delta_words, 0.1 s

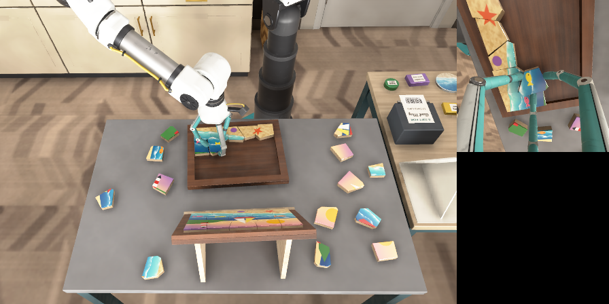R -52 875 619, 0 100 0, -61 0 -79, 45, tips 0 -29 199, 26 14 199, -24 15 199. Base. Camera 1734, -1 83 56, 100 2 0

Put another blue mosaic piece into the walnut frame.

R left 4 away 3 tipaway 0 close 15t500505499i494496499m505497498 B500500500
